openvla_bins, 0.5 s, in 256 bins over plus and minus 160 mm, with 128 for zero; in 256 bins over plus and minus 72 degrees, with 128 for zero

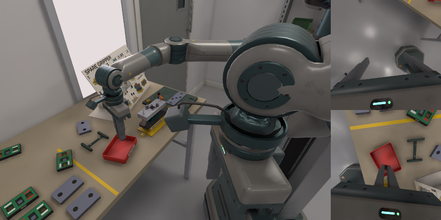R -180 104 754, 1 81 58, -65 -44 62, 11. L 99 172 323, 1 81 59, -3 -59 81, 128. Base. Camera 604, -1 -81 -59

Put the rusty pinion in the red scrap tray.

128 130 129 128 128 128 0 128 128 128 128 128 128 255 128 128 128
